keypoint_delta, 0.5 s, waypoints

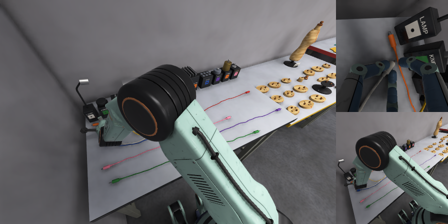R -341 574 413, -51 60 62, 49 -40 78, 18, tips 0 -13 146, 20 11 147, -13 8 146. Base. Camera 593, 0 75 67, 100 0 0

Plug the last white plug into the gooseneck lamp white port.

R499493501501499503497503496t500501499i501500500m501498499 B500500500
